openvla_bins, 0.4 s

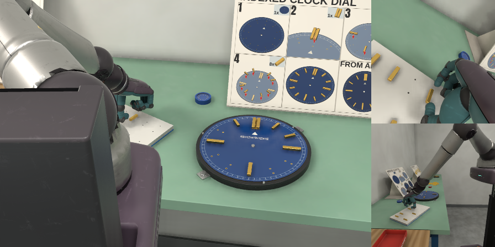R -133 -20 1396, 2 81 58, 61 -47 64, 18, tips 17 23 107, 17 70 108, 7 43 74, -10 41 66, -21 39 60. Base. Camera 812, -2 -82 -58

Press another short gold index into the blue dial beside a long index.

129 136 134 128 128 128 49 128 128 128 128 128 128 128 128 128 128 128 128 128 128 128 128 128 128
